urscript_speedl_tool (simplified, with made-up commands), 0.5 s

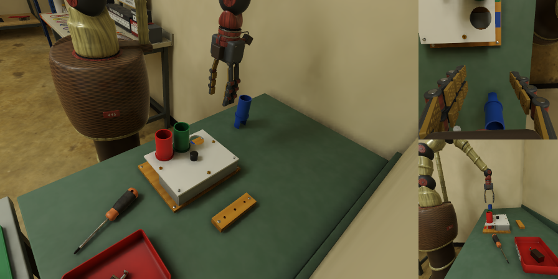R 69 375 681, -2 100 0, -66 -1 75, 68. Base. Camera 581, 6 64 76, 100 -9 0

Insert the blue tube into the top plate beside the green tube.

speedl(in_tool([-0.222, 0.015, 0.025, 0.00, 0.00, 0.00]), a=5)
rq_move(124)
set_base([0.000, 0.000, 0.000])
